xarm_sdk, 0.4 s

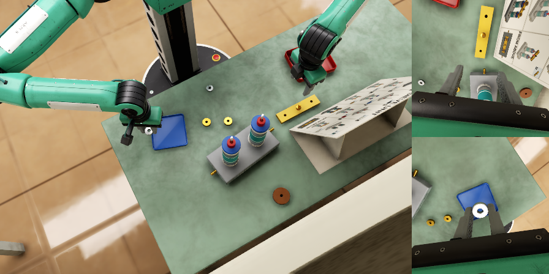R 426 -331 208, 0 0 -100, -57 -82 0, 26. L 547 147 227, 0 1 -100, 100 -7 0, 60. Base. Camera 875 -342 1155, -33 15 -93, 51 86 -5
right.set_servo_cartesian([425.5, -331.2, 207.7, -179.8, 0.1, -34.8])
right.set_gripper_position(201)
left.set_servo_cartesian([547.0, 146.8, 227.2, 179.9, -0.6, 86.0])
left.set_gripper_position(463)
base.move(0.0, 0.0, 0.0)

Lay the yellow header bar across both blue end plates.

right.set_servo_cartesian([425.6, -331.3, 207.6, -179.8, 0.1, -34.8])
right.set_gripper_position(4)
left.set_servo_cartesian([548.3, 179.8, 157.2, 180.2, 0.0, 87.9])
base.move(-0.1, 0.0, 0.0)
